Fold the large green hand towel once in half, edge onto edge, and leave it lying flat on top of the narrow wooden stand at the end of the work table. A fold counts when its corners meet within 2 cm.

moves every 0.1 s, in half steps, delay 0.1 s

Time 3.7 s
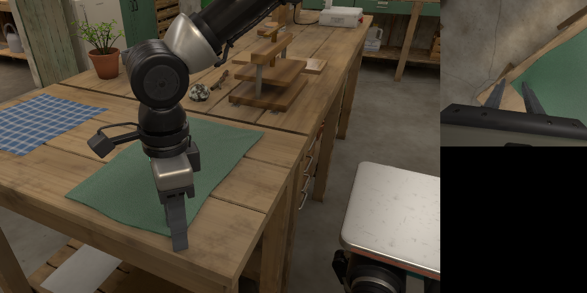C532 R480608350500600500469500595046e554496374

R499506506
R496506512498498501486
R494506519
R493506522500500500473
R495508521499500498500
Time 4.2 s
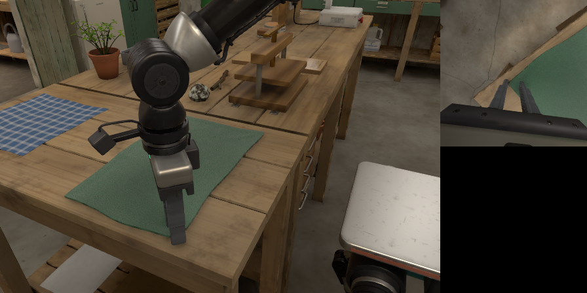C532 R479608352499600500469499595022e554496375

R495508518
R495508518
hold
R500506507500500500491
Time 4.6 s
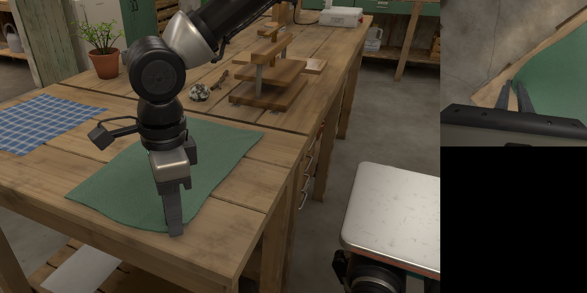C532 R478608354500600500469500595018e553497376

R501506504500500500491
R503508500500500500495
hold
hold
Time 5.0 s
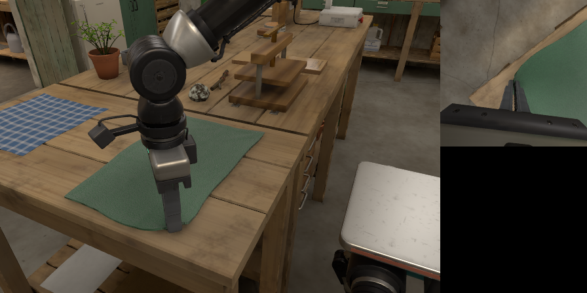C532 R478608355499600500469500595005e553496377

hold
R504502502499502498500
R504492509499506498500
R505474524499514498500
R506452543500526497500
R504444544500528500500
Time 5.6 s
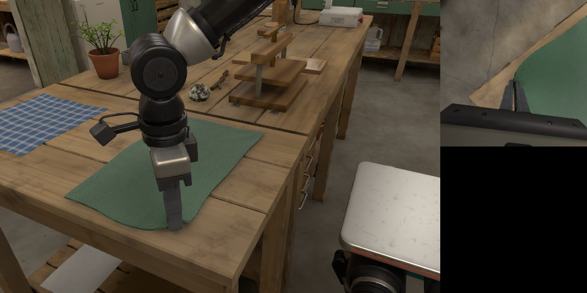C532 R478607356500600500471500596005e554495378

R505460531
R503482515500510500500
hold
hold
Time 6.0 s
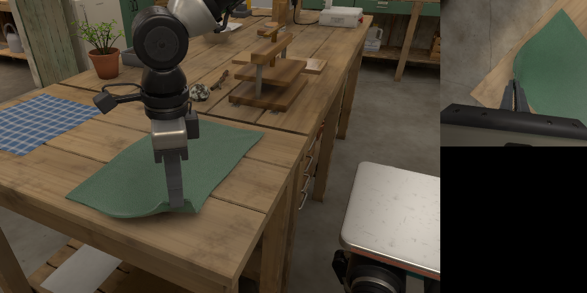C532 R479599362499600500483500599005e555488380

R500500500
R500498500500502500500
R505492507500506500500
R509482516500512500500
R519466533500522500500
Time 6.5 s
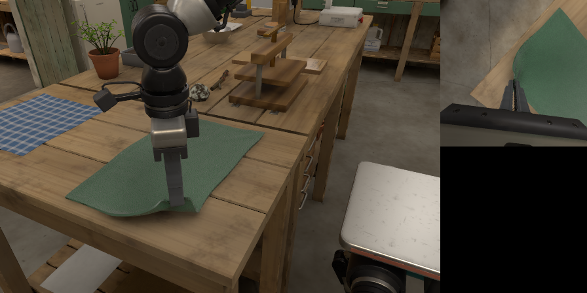C532 R479599363500600500485500599005e555488380

R527450549500532500500
R534436562499542498500
R540432570500546497500
R541438576500548497500
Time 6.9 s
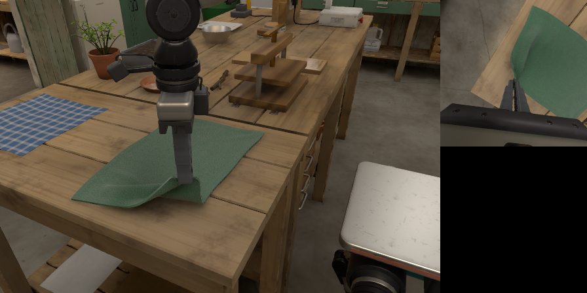C532 R483591370499600500503500600005e559479383

R547448580500548497500
R550464587500548500500
R552478591500548500500
R554492594502548499500
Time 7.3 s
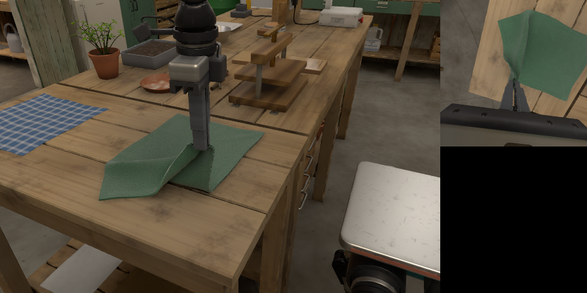C532 R491583383500600500530500596005e565467388

R554496597500548497500
R555500598500548497500
R555500598500548500500
R555504596500548500500
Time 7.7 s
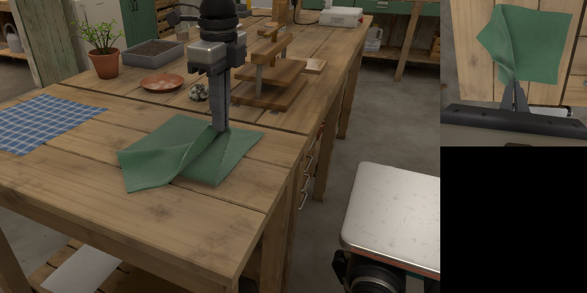C532 R500582399500600500554500584005e571461393

R554508594500548500500
R552522591502548499500
R548536586502548499500
R544554579502548499500
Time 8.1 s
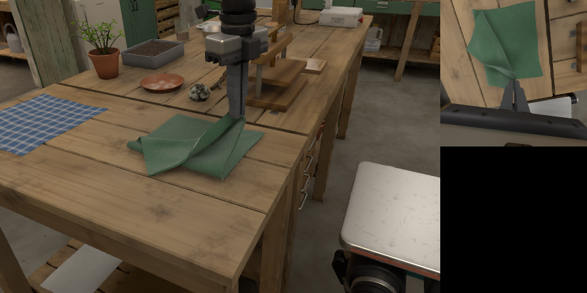C532 R508584414500600500575500566005e574457398

R542566573500548500500
R538572568500546500500
R537570562500542500500
R527558549500534500500
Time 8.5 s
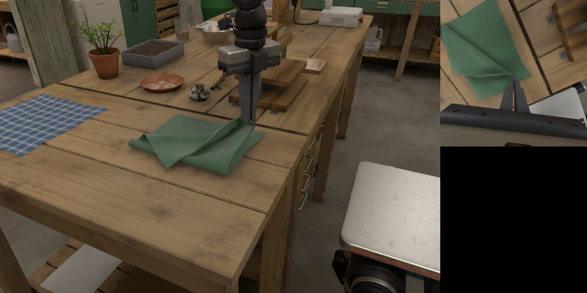C532 R515594426500600500590500544005e572460403

R520542535500526500500
R511522519
hold
R502502503
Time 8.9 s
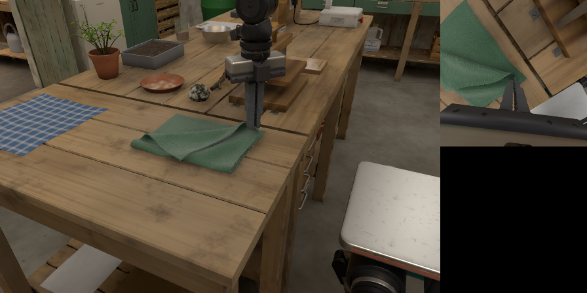C532 R518601432500600500595500532005e570463407

hold
hold
R510502517
R518504532
R518504532
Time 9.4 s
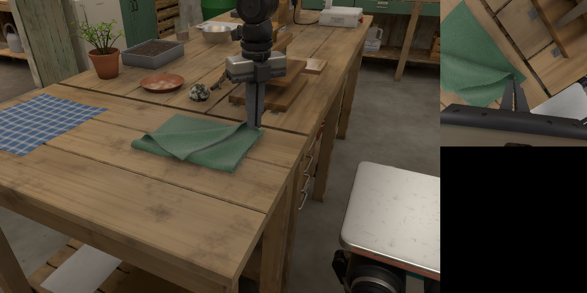C532 R519601433500600500595500532005e570463407

R511504519500502500510
R503502505500500500509
hold
hold
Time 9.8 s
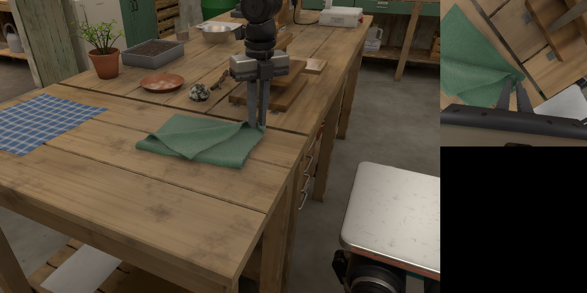C532 R521602437500600500595500531014e570463410

R501500502500500500518
R510498503
R516494506500500500526
R522488507
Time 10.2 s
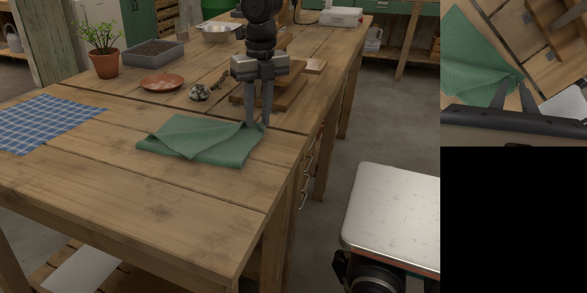C532 R521602437500600500595500531042e571463410

R519482506
R512476504
R502474499500496500500
R485470489500486500500
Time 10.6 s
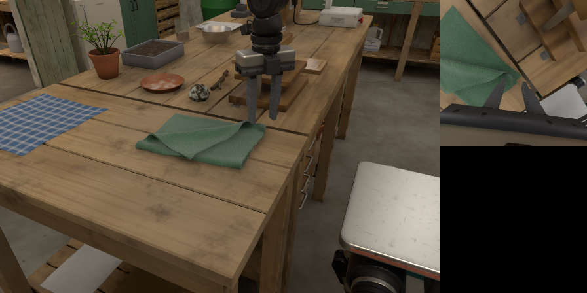C532 R524599438500600500595500532046e573461410

R467468477500476500500
R450474467500466500500
R442482460500458500500
R434488456500454500500
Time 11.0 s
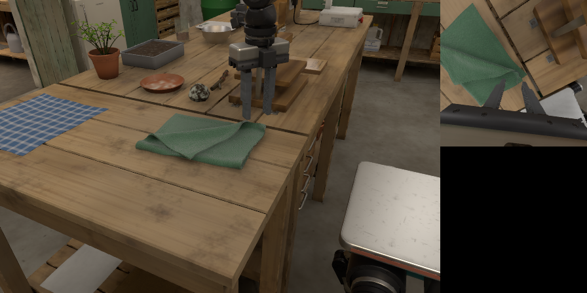C532 R519594434500600500590500544046e574459408

R432488455500452500500
R430488454500452500500
R432490455500452500500
R433490454500452500500
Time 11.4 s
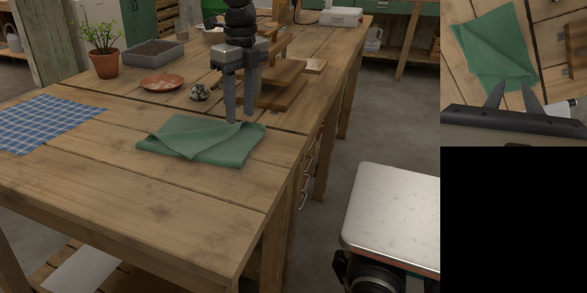C532 R508592427500600500575500566046e571462407

R433490454500452500500
R433490454500452500500
R432490455500452503500
R432490455500452503500
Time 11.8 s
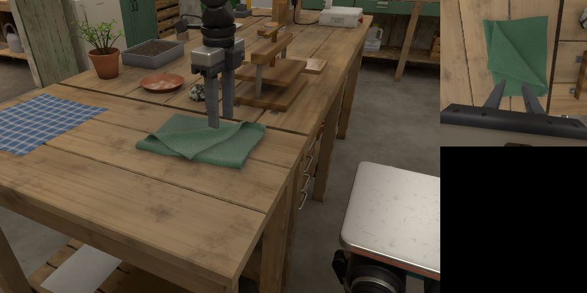C532 R497591419501600500554500584046e567467405

R432490455498452501500
R433490454500452500500
R433490454500452500500
R434490456501454502500
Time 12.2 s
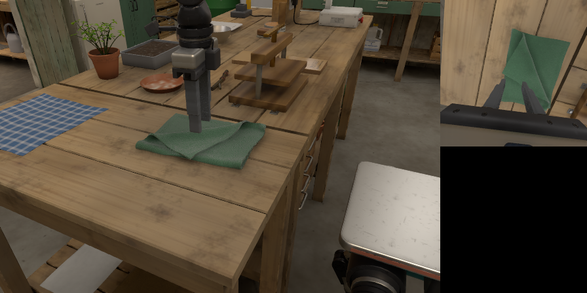C532 R486589412500600500529500596046e562473404

R440490459500458500500
R451494469500466500500
R464496477500476500500
hold
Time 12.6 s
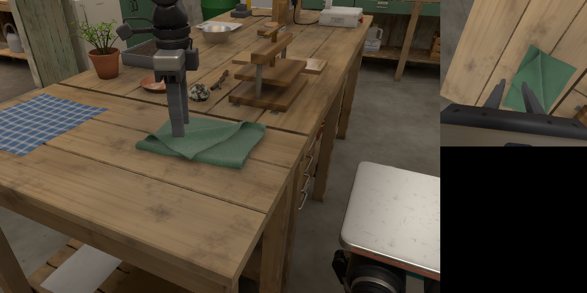C532 R477587406501600500506500600046e558482402

R491498494500492503500
hold
hold
R500500500500500500500
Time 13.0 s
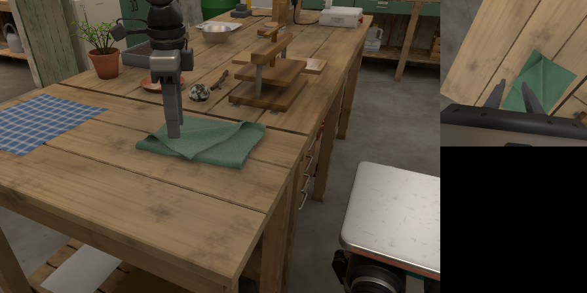C532 R475587405500600500501500600046e557484401

hold
hold
hold
R509514499502496499500
R519530499504492499500
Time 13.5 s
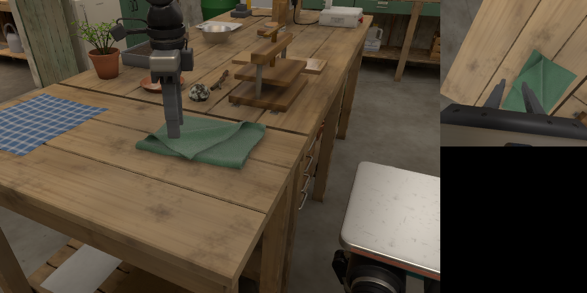C532 R475587405500600500502500600046e557484401

R530556498507486500500
R538574498510484500500
R532576500508486501500
R522566499506490501500
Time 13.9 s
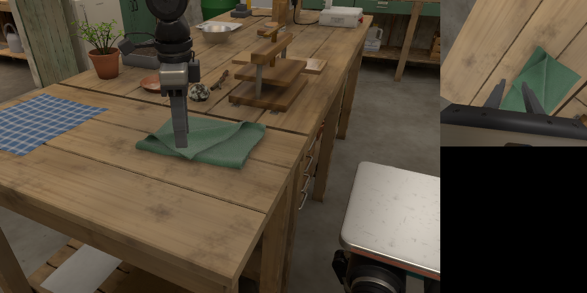C532 R479594404500600503495497600046e557483400

R510550500
R503540500
R502526506
R499514513500500500486
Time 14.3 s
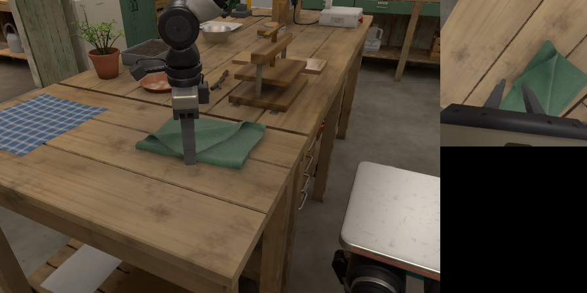C532 R481604404499600506491494599046e556485399

R498502518
R498498521500500500476
R498496521
R498494521
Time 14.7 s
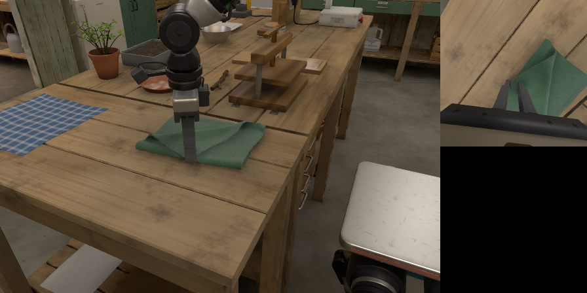C532 R481605407499600506491494599018e555486400

R498494518
hold
hold
R500500500500500500491
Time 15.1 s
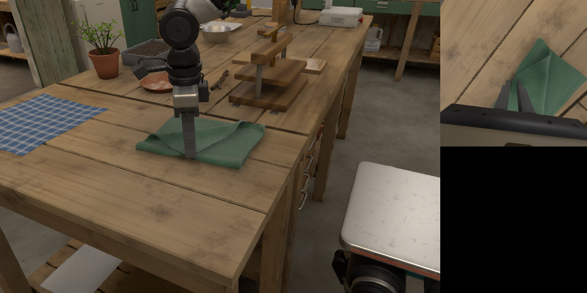C532 R481605410499600506491494599018e556486402

R500500500500500500491
R500500500500500500495
hold
hold
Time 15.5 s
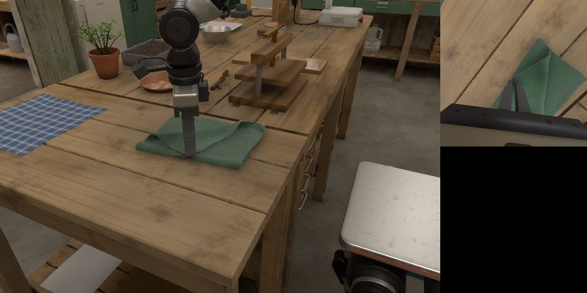C532 R481605410499600505491494599008e556486402

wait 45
R500498500
R499490506501496502500
R496478515502492503500
R493458532502482506500
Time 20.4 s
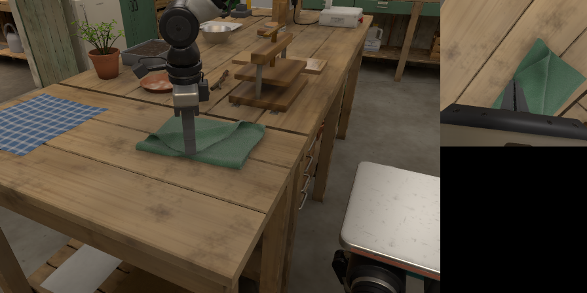C532 R481604410499600506490494599003e556486402

R492444545501474509500
R495452538501476509500
R497472524
hold
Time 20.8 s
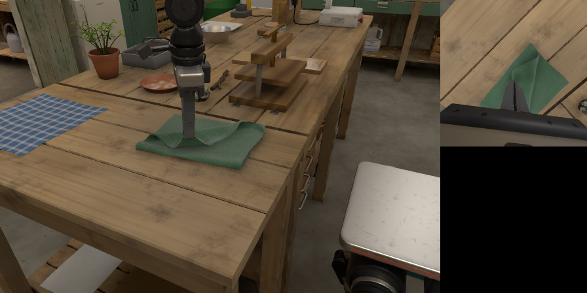C532 R480596416494600506478493597003e559480406

hold
R500498500
hold
R498494504
R496486515500498500500
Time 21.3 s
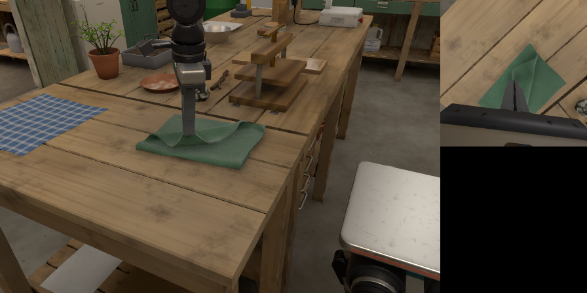C532 R480596417493600506477492597003e560479406

R491466533500494503500
R485444555501490504500
R480432575501488504500
R476434591501486504500
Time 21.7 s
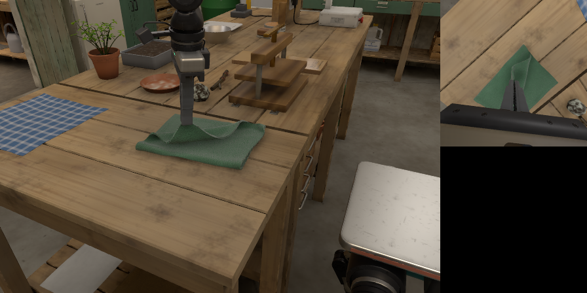C532 R478590422491599506474492596003e561477409

R474454599501486504500
R474480602501486504500
R476504588501488504500
R481518567
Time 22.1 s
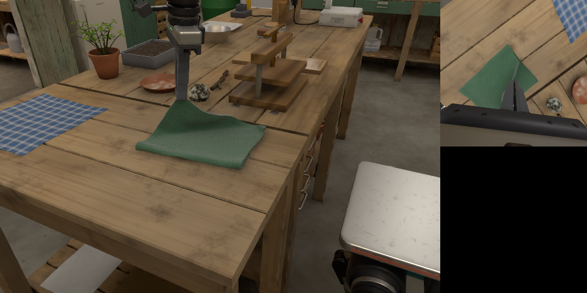C532 R474583438489599506467491594003e562478417

R488518542500494503500
R493512522
R497506510501498502500
hold
